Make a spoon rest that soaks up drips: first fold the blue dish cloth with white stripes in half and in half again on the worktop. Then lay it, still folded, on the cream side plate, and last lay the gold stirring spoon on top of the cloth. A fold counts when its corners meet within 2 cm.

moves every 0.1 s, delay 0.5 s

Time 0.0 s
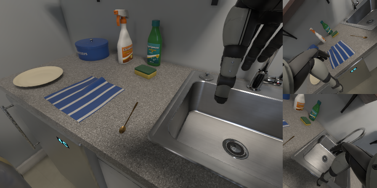C535 R523523289500600500551500586081t513490603i518589604m503590605r489590602l476588586e585487240 L407526314500600500449500414081t513510603i518411604m503410605r489410602l476412586e367541250

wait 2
L500500500i501500500r500509501l500502501
Lm501500500r500536496l502520506
Li502500500m502500500r502554473l505545497
Lr502544457l506551473
Lr502520462l504533460
hold
Ll500500488
Lr500500498l500499497
Lr500500498l500500498
Ri501500500r500491501l500498501
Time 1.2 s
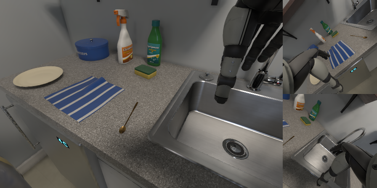C535 R523523289500600500551500586081t513490603i518589604m503590605r489590602l476588586e585487240 L407526314500600500449500414081t513510603i520411604m505411605r491466569l482465573e367541250

Rm501500500r500464495l502480506 Lr500500498
Ri502500500m502500500r502446473l505455497
Rr502457456l506449473
Rl503468461 Lr500499499
Rl502490471
Rl501499488
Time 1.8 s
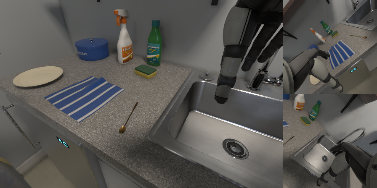C535 R523523289500600500551500586081t513490603i518589604m504590605r489576603l477582588e585487240 L407526314500600500449500414081t513511603i520411604m505411605r492467557l482468551e367541250

Rr500500496l501500495
R500501501r500500498l500500498 L500501501
R500502501r500500498l500500498e500498498 Le498497497
Rr500500499l500500499e499494494 L500501500e496493494
Re498490491 L500501499e494489491
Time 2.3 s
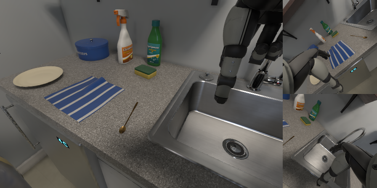C535 R523523289500600500551500586081t513489603i520589604m505590605r491533559l482532554e585487240 L407526314500600500449500414081t513511603i520411604m505411605r492466555l482468550e367541250

Re497489490 L500501499e493488490
Rr500501499e497489490 Le493487490
R501501501e497490490 L501501501e494488491
Re497491492 L500500500e495490493
R500499499e498493494 L500499499e496493495
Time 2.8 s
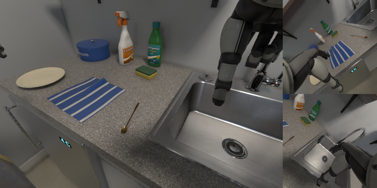C535 R525527293500600500551500586081t513489603i520589604m505590605r491533556l482532551e587489241 L409531317500600500449500414081t513511603i520411604m505411605r492466555l482468550e367543252

L500499500
hold
hold
hold
hold
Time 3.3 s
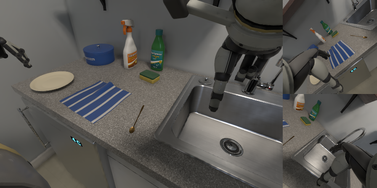C535 R530536300500600500551500586081t513489603i520589604m505590605r491534555l482533551e589492244 L413540324500600500449500414081t513511603i520411604m505411605r492466555l482468550e369546254

R499503502502500501500t500501500i500496501m500499500 L509507506t500499500i500504501m500501500
R499508506503501502500t500505501i500493501m500495500 L520516515t500495501i500507501m500505500
R498512509504501503500t500508501i500490501m500492500 L530523523500501500500t500492501i500510501m500508500e502502519
R497513510505501504500t500510501i500490500m500490500 L535526527501502500500t500490501i500510500m500510500e504501526
R497513510505502504500t500510500i500490500m500489500 L538527528t500490500i500510500m500511500e505495528
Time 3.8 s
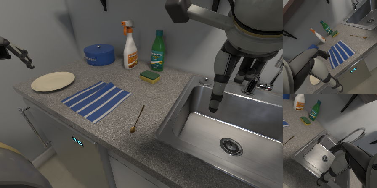C535 R530536300500600500551500586081t513489603i520589604m505590605r491534555l482533551e589492244 L413540325500600500449500414081t513511603i520411604m505411605r492466555l482468550e369546255

R497514510505502504500t500511500i500489500m500489500 L539529528501501499500t500489500i500511500m500511500
R497515511506501504500t500511500i500489500m500489500 L538529528501501499500t500489500i500511500m500511500e508494530
R497515511506501505500t500511500i500489500m500489500 L538529528t500489500i500511500m500511500e510494533
R497514510505502505500t500511500i500496500m500489500 L538528529501501500500t500489500i500504500m500511500e512489535
R497514511505502504500t500504500i500496500m500495500 L538529528500502500500t500496500i500504500m500505500e513489536
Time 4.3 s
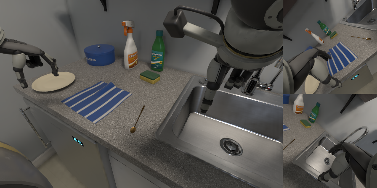C535 R529542305494600507553497585064t513501605i520575605m505578605r491534555l482533551e590496246 L429551337500600500447500415064t513499605i520425605m505422605r492466555l482468550e370545265

R496517513505501504500t500503500m500496500 L536529527t500497500m500504500
R495522516505501503500t500502500 L533529525501501499500t500498500
R493531524503501502500t501514497i499492498m500492498r500500498l500500498 L528529520t501486497i499508498m500508498r500500499l500499498
R491538530t500502500i500499500m500499500r500499500l500500499 L521527515t500498500i500501500m500501500r500501500l500499500
R491536528i500501500m500501500r500500501 L514522512i500499500m500499500r500500501
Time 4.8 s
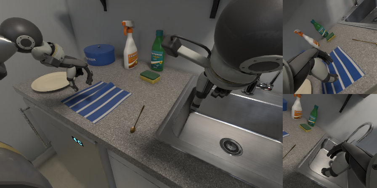C535 R526550310487598517556493582034t513516605i520563606m505562605r491534555l482533551e591502250 L449567351500600501445501416034t513484605i520437606m505438605r492466555l482468550e376540283

R493528521i501504501r500500501l500500501 L510516508r500500501
R496515511 L505507504
hold
L500500500
hold
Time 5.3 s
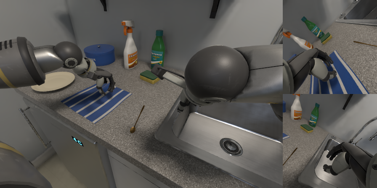C535 R522566323484596521557491582026t513521604i519559605m505559605r492533555l482533549e587513259 L462581361501600501444501417026t513479604i519441605m505441605r492467555l482467550e384536296

L500502500
L500509500
L500514499
L500512500
L500508500
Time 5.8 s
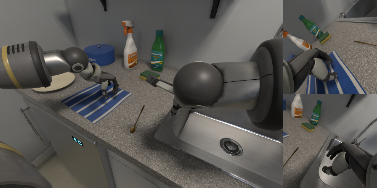C535 R521570326484596522557491582029t513518605i520561606m505560605r492534556l482533550e585516261 L464583363501600502445502417029t513482605i520440605m505440605r492466556l482467550e385536298

L500507500
L500507500
L499505500
L499503500
hold
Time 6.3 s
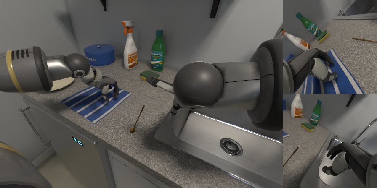C535 R521570326484596522557491582029t513518605i520561606m505560605r492534556l482533550e585516261 L464588363501600502444502417029t513482605i520440605m505440605r492466556l482467550e385536298

hold
hold
L501501500
L501502500
L500503500
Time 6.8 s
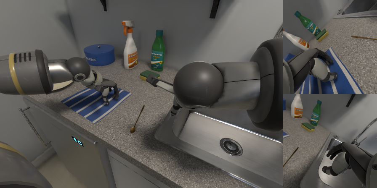C535 R521570326484596522557491582029t513518605i520561606m505560605r492534556l482533550e585516261 L463591363501600502445502417029t513482605i520440605m505440605r492466556l482467550e385536298

hold
L500501500
hold
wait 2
L500501500
L500503500
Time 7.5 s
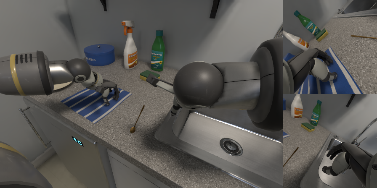C535 R521570326484596522557491582029t513518605i520561606m505560605r492534556l482533550e585516261 L464592363501600502444502417029t513482605i520440605m505440605r492466556l482467550e385536299

L500505500
L500505500
hold
hold
hold
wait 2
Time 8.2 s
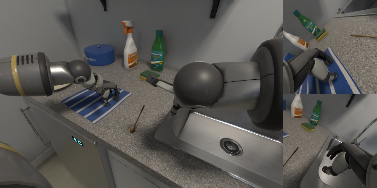C535 R521570326484596522557491582029t513518605i520561606m505560605r492534556l482533550e585516261 L464593363501600502444502417029t512482604i520440605m505440605r492466556l482467550e386537299

L499504500
L499505500
hold
L499504500
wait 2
L502503499t500501500
L506503498500498501500
L512503497500496501500
L519503495500495500500t502500501
L522503494500493500500
L523503494500493500500t503500501
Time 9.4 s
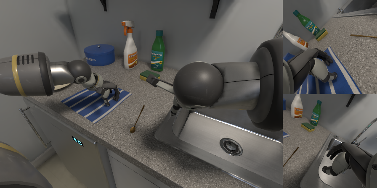C535 R521570326484596522557491582029t513518605i520561606m505560605r492534556l482533550e585516262 L464593363501600501445502417030t512482604i520440605m505440605r492466556l482467550e386536299

L524503494500493500500
L524504494500493500500t504499500
L521504494501493500500
L516503495500495500500t504499500
L510503497500497499500t504500500
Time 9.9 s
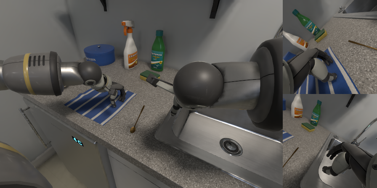C535 R521570326484596522557491582029t513518605i520561606m505560605r492534556l482533550e585516261 L473593361500600501453501412030t511483605i520440605m505440605r492466556l482467550e391535306

Lt504500500
hold
hold
hold
L498497500
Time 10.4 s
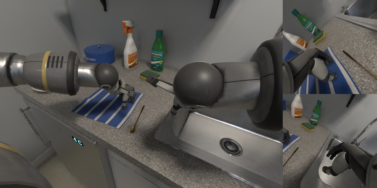C535 R521570326484596522557491582029t513518605i520561606m505560605r492534556l482533550e585516261 L482593358500600501462501407029t512482605i520440605m505440605r492466556l482467550e399533312

R499500502 L494490502t502501500e497492496
R494501505500499500500 L487483505t499501500e491489491
R487502511500498500500 L479481508t498500500
R475504522500495500500 L470488511t497500500
R465505532500493500500 L465495515
R459506535500492500500 L462499516t499500500
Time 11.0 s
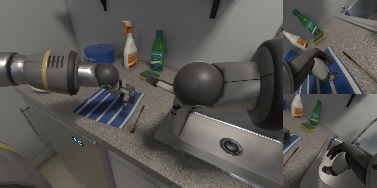C535 R521570326484596522557491582029t513518605i520561606m505560605r492534556l482533550e585516261 L481591358500600501462501407029t515482604i520440605m505440605r492466556l482467550e398531311

R458505535501492500500e463516522 L461498515
R459506536501492501500e464530521 L461498514
R461509535500492501500e464536519 L463498515500499500500
R467516529500495500500e466537514 L468500514
R475522523501497500500e469532510 L472500511
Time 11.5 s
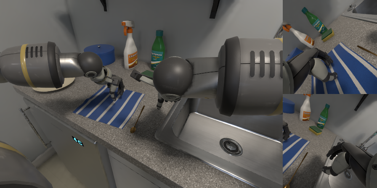C535 R507572339482596520549491587029t513518605i520561606m505560605r492534556l482533550e572519270 L466586365501600502462502407030t513482604i520440605m505440605r492466556l482467550e389533302

R482524516501499500500 L479499508
R488520511 L485500506
R494512505 L493500503
hold
R500500500 L500500500
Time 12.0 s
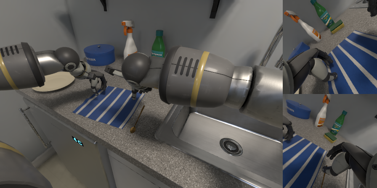C535 R488578355479596518539492592029t513518605i520561606m505560605r492534556l482533550e554535279 L448585372501600502463502407030t513482604i520440605m505440605r492466556l482467550e382538294

hold
R500502500 L500502500
R501510500497498501500 L499509500500499500500
R501519501495496502500 L498516500500498500500
R501522501496497502500 L498520501
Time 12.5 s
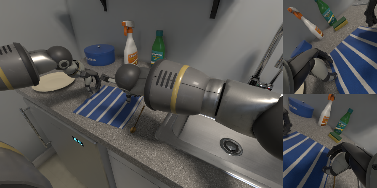C535 R485584358479596518539491592029t513518605i520561606m505560605r492534556l482533550e549539280 L443585374501600502463502407030t513482604i520440605m505440605r492466556l482467550e381539293

R499520501 L499514501
R499515500
R498510500
R499510500 L500502500
R500508501 L500504501
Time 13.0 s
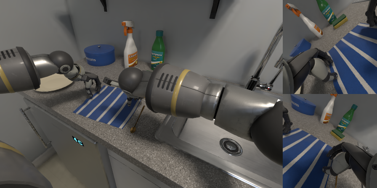C535 R485590358477596513536496593029t513518605i520561606m505560605r492534556l482533550e549542280 L443590374501600502465502406030t513482604i520440605m505440605r492466556l482467550e381539293

R500507500t500498500m500501501 L500504502
R500506500 L500503502
Rt500498501m500501502
R500505500 L500501501
hold
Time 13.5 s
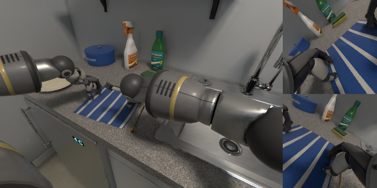C535 R485593359476596513536496593029t513519604i520561606m505560604r492534556l482533550e548544280 L443593374501600502465502406030t513482604i520440605m505440605r492466556l482467550e381539294

hold
hold
L500502501
Rm500502502 L500503501
R500505500t499497500 L500504501
hold
Rm499503501
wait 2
Rt500503500i500496500m500497501 Lt500497500i500503500m500503500
Rt500505500i500494500m500495500 L500505500t500495500i500504500m500504500
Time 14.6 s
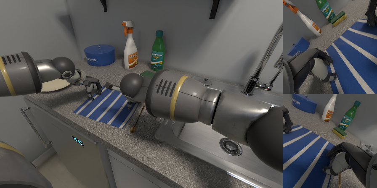C535 R485593358477596513536496593030t513517605i520561606m505560605r492534556l482533550e548544280 L443593374501600502465502406030t512482604i520440605m505440605r492466556l482467550e382539294

R500506501i500494500 Li500504500m500504500
R500506500t500505500i500494500m500495500 L499505501i500504500m500504500
Rt500504500i500494500m500496501 Lt501496500i500504500m500504500
Rt500504500i500494500m500496501 Lt501496500i500504500m500504500
Rt500505500i500494500m500496501 Lt501496500i500505500m500504500
R500506501t499505500i500494500m500496501 Lt501495500i500505500m500504500
Rt499505500i500493500m500496501 Li500505500m500505500
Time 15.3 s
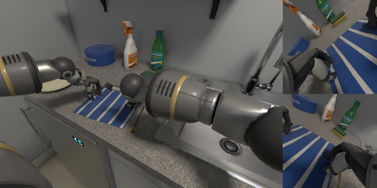C535 R485593358477596513536496593021t513522604i520554606m505556605r492534556l482533550e548544280 L443593374501600502465502406023t512480604i520444605m505444605r492466556l482467550e382539294

Rt499505500i500493499m500496501 Lt500495500i500505500m500505500
Rt499505500i499493498m500496501 Lt500495500i500505500m500505500
Rt499505500m500496501 Lt500495500i500505500m500505500
Rt499506500m500496501 Lt501495500i500505499m500505500
Rt499502499m500496501 Lt501494500i500506499m500505500
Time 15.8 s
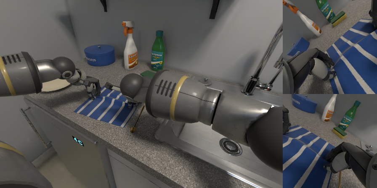C535 R485593358477596513536496593007t513528605i521545606m506549604r492534556l482533550e548544280 L443593374501600502465502406012t512476604i520451605m505451605r492466556l482467550e382539294

Rt500505498i499499499m499500500 Lt501493500i500505499m500505500
Rt500512496i498495498m499497498r500500499l501500499 Lt500494500m500504500
Rt501518494i497493497m499495497r500500497l501500498 Lt501493498i499502499m500503498r500500499
Rt502520493i497491497m499493498 Lt501486496i498505498m499507497r500500498l501500498
Rl501500498 Lt502480493i497508497m498510495r500500497
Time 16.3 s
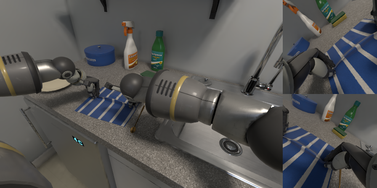C535 R485593358477596513536496593000t513530606i521541605m506544605r492534556l482533550e548544280 L443593374501600502465502406000t512471605i520459605m505458605r492466556l482467550e382539294

Rr500500498l501500498 Lt502480493l501500498
Rm500494497r500500498 Lr500500498l500500498
Rr500500498l500500498 Lr500500498l500500498
Rr500500498l500500498 Lr500500498l500500498
Rr500500498 Lr500500498l500500498
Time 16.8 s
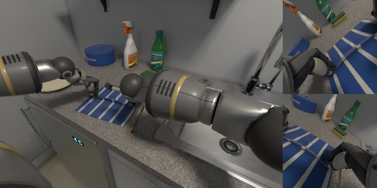C535 R485593358477596513536496593000t513531605i521541605m505543604r492534553l482533548e548544280 L443593374501600502465502406000t512470606i520461605m506460606r492466554l482467549e382539294

Rr500500498l500501498 Lr500500498
R501502503r500501498 L500502502r500500498l500499498
R503496507500500501500e501504500 L501495506r500499498
R506485512501501503500l500501499e503500500 L504484512l500499498
R509473515502501504500t501516494i497493497m500495498r500501499e503492500 L506472516r500499499
R509466517502500504500t501512496i498495498m500497499 L507466518500500500500t502480493r500499499
R509468519502500505500t501510497i498496498m500498499r500501500 L507468519
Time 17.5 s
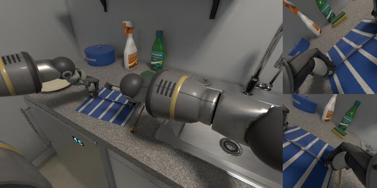C535 R485593358477596513536496593000t513532605i521541605m505543604r492534549l482533544e548544280 L443593374501600502465502406000t512470606i520461605m507460606r492467550l482466545e382539294

R509472521504501503500 L508472521502499499500
R510474521509503499500l500500501 L508474521509500497500r500499499
R508476520512505496500 L507476520514500495500
R508478521513506495500 L507478521516500494500
R508483520512505496500 L507483520514500495500
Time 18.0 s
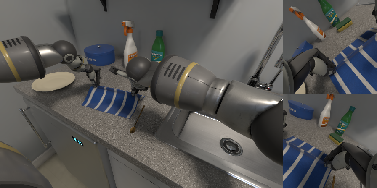C535 R488579366470594516536496593000t513532605i521541605m506543605r492535548l482534543e549540280 L446579382501600502465502406000t512470606i520461605m507460606r492465548l482465543e386534299

R506488515509503497500 L506489515510500497500
R503494508505502498500 L503494508506500498500
R501498503
L500501500
hold
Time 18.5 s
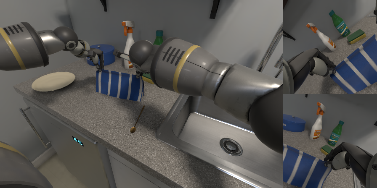C535 R493566378477590536543476587000t513532605i521542605m506544605r492535548l482534544e545534280 L450566394509597523466525409000t512470606i520461605m507460606r492464547l482465543e388532301

hold
hold
hold
R500502500 L499502501
hold
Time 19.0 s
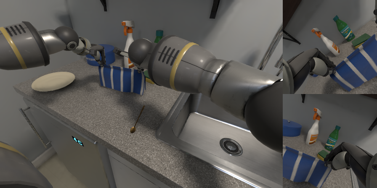C535 R494564380479589540544472585000t513532605i521542605m506544605r492535548l482534544e544534281 L451564396510595528467530411000t512470606i520461605m507460606r492464547l482465543e388531302

hold
hold
hold
hold
hold
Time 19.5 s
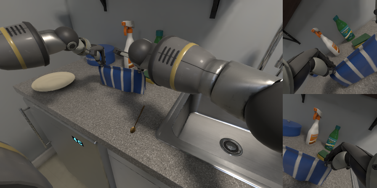C535 R494565380479589540544472585000t513532605i521542605m506544605r492535548l482534544e544534281 L451564396510595528467530411000t512470606i520461605m507460606r492464547l482465543e388531302

hold
hold
hold
hold
hold
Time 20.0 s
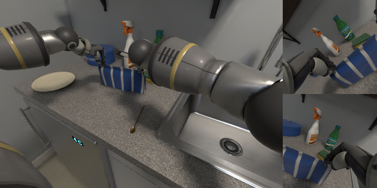C535 R494565380479589540544472585000t513532605i521542605m506544605r492535548l482534544e544534281 L451565396510595528467530411000t512470606i520461605m507460606r492464547l482465543e388531302

hold
hold
hold
hold
hold
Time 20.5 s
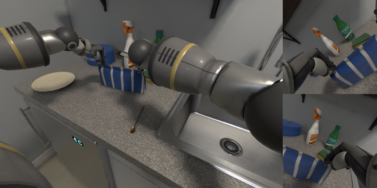C535 R494565380479589540544472585000t513532605i521542605m506544605r492535548l482534544e544534281 L451565396510595528467530411000t512470606i520461605m507460606r492464547l482465543e388531302

hold
hold
hold
hold
hold
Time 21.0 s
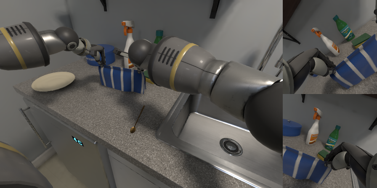C535 R494565380479589540544472585000t513532605i521542605m506544605r492535548l482534544e544534281 L451565396510595528467530411000t512470606i520461605m507460606r492464547l482465543e388531302

hold
hold
hold
hold
hold
